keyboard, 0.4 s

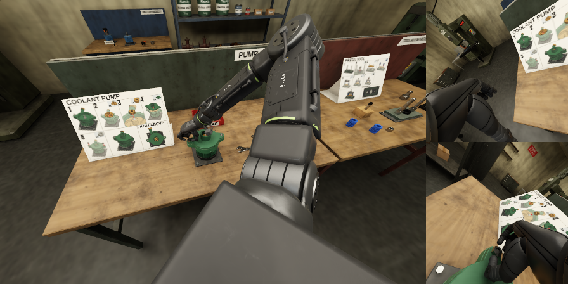R -110 478 442, -7 100 2, -100 -7 4, 14, tips 15 21 90, 14 58 92, 6 37 62, -8 34 53, -18 33 49. L -476 292 121, 0 100 0, 83 0 -56, 81, tips 13 10 103, 18 -89 104, 3 -90 105, -11 -90 102, -24 -88 86. Base. Head -56 48. Camera 598, 0 74 67, 100 0 0

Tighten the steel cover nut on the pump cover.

R> a1 s2 i4 q45 j3 ring 0 -1 2
